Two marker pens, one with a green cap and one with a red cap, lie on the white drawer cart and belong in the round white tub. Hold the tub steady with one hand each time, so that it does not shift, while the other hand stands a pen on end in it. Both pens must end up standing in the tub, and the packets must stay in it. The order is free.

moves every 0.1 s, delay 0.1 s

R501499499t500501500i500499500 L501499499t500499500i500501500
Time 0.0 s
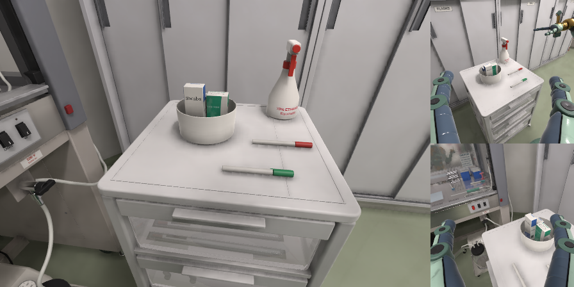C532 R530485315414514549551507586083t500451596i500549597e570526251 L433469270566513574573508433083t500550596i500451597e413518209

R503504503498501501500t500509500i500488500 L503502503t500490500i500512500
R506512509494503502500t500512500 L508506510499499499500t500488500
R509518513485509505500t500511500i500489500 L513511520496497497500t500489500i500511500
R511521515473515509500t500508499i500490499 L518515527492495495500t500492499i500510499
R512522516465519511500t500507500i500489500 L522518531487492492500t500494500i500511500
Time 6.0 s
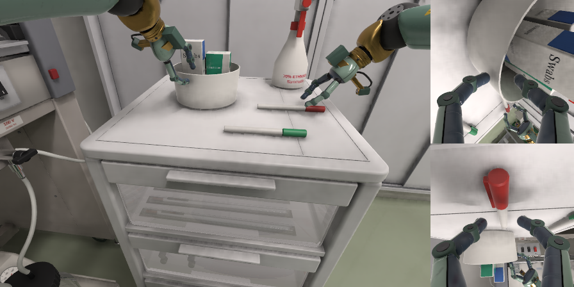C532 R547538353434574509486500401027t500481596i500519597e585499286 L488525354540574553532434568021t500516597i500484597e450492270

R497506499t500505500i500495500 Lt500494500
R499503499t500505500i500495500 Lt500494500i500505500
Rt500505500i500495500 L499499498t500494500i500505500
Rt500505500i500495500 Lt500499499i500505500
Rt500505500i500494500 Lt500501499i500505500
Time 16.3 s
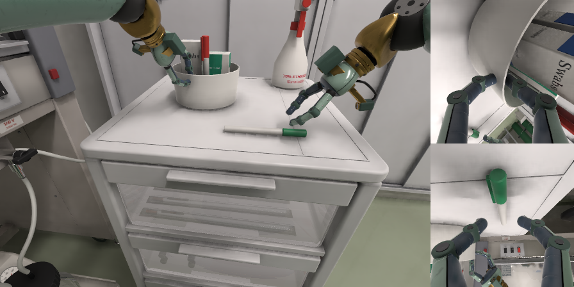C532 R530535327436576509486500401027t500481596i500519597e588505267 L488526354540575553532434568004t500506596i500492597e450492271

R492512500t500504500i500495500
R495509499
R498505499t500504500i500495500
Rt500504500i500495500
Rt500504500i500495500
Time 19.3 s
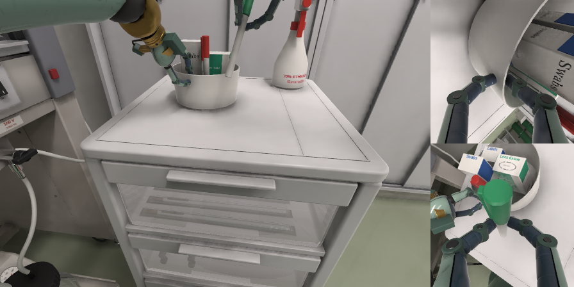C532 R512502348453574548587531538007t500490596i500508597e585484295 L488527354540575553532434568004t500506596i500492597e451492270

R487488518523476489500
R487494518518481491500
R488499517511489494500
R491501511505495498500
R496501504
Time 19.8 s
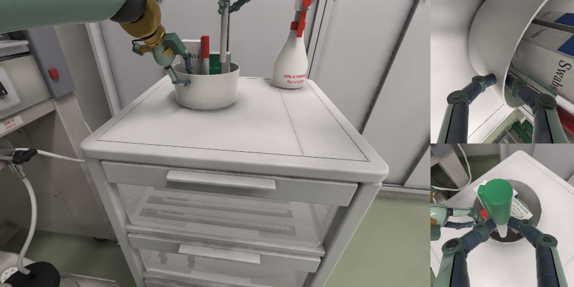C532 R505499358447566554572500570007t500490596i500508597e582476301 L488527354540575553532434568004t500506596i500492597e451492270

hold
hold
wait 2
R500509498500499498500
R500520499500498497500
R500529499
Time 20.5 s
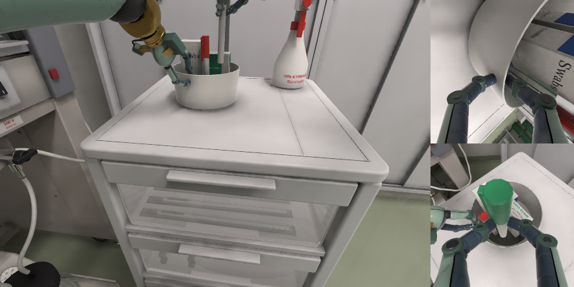C532 R504501358447566553571500571007t500490596i500508597e581474302 L488527354540575553532434568004t500506596i500492597e450492270

R500534499501500499500
R500533498
R500529498
R500520498
R500512498500499500500
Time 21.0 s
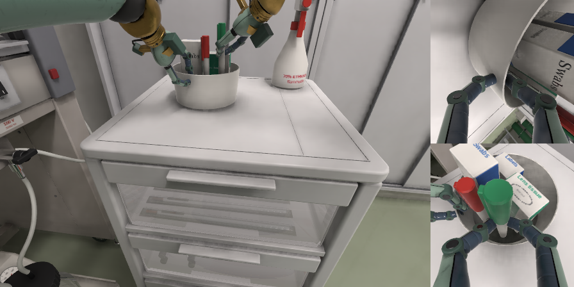C532 R504518358448567553570498571007t500490596i500508597e580473304 L488527354540575553532434568004t500506596i500492597e450492270

R500505499
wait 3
Rt500503499i500495498
Rt500501500i500499500
Rt500498500i500502500
Rt500496500i500504500
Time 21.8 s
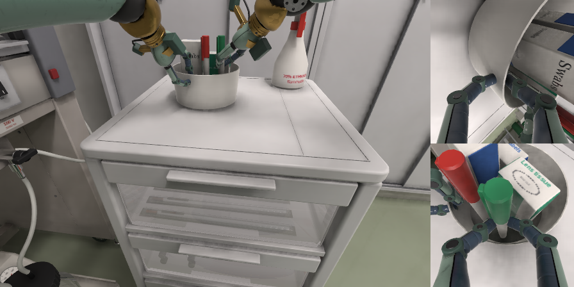C532 R504521358447567553569498572009t500490596i500509597e579472305 L488527354540575553532434568004t500506596i500492597e451492270

Rt500496500i500504500
Ri500504500
Ri500503500
Ri500502500
R502496497t500499500
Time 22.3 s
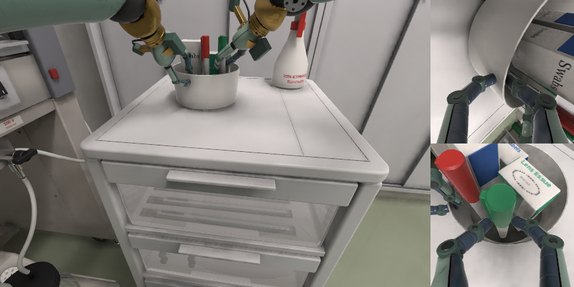C532 R504521358447567553569498572017t500485596i500514597e579472305 L488527354540575553532434568004t500506596i500492597e451492270

R505492494i500501500
R508486490
R511479488e512516483
R512473487 Lt500498499i500502499
R513467485 Lt500501500i500501500
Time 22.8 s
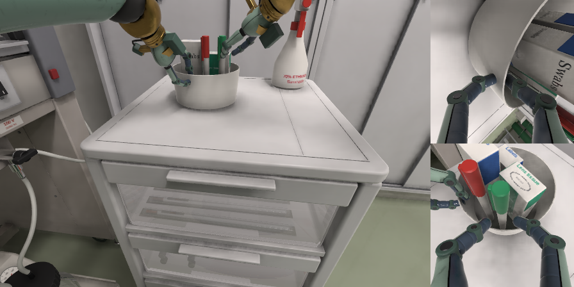C532 R508515355447567553570498572019t500485596i500515597e583478299 L488527354540575553532434568004t500506596i500492597e451492270

R513464485 Lt500502500i500498500
R513464485 Lt500504500i500495500
R511468487 L500495498t500508500i500493500
R508475491 L499487497t500506500i500495500
R504484494 L497479494
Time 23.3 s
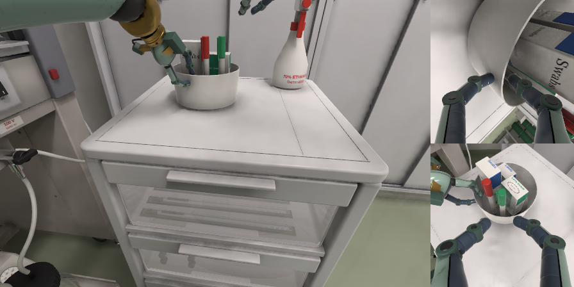C532 R515497348447567553569498572020t500484596i500515597e587486291 L488526354540574553532434568014t500512597i500487597e450492270

R502492497 L494472491
L492468488
R500499499 L490467485
L488468483
L487471482
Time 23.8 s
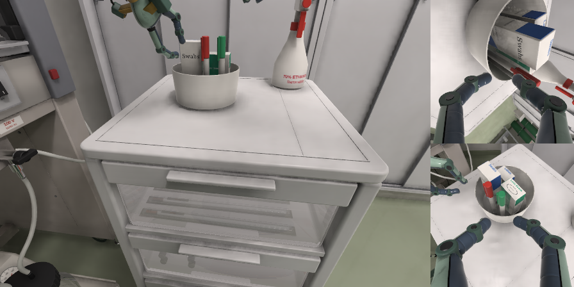C532 R515495347447567553569498572020t500484596i500515597e588486290 L484510348540574553532434568018t500514596i500485597e441488269

L489476484
L491482487
L494488491
hold
hold
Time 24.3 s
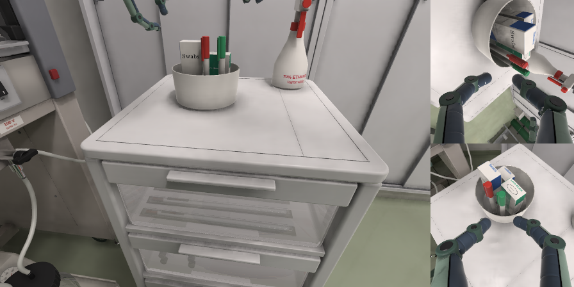C532 R515495347447567553569498572020t500484596i500515597e588486291 L479501342540574553532434568018t500514596i500485597e432485266

hold
hold
hold
L500499499
hold
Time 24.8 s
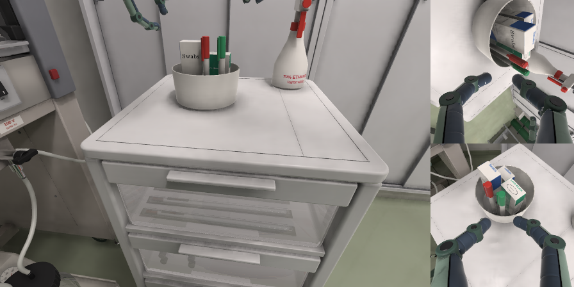C532 R515495347447567553569498572020t500484596i500515597e588486290 L479501342540575553532434568018t500514596i500485597e432485266

L500499499
L500499499
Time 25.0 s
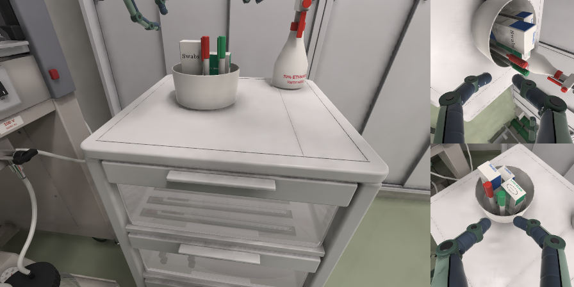C532 R516495347447567553569498572020t500484596i500515597e588486290 L479501342540574553532434568018t500514596i500485597e432485266

hold
hold
hold
hold
hold
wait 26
done
